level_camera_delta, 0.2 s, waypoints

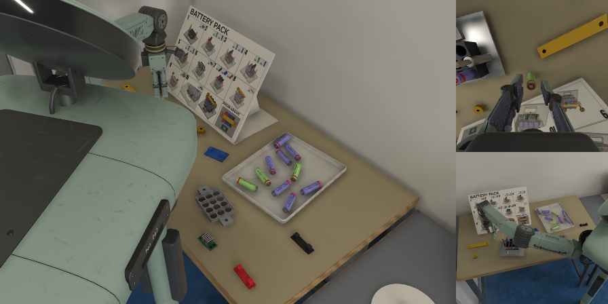R -222 851 1268, 0 100 0, -20 0 98, 34. Base. Camera 925, 0 67 75, 100 0 0

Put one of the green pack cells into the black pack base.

R499500500499500500466 B500500500
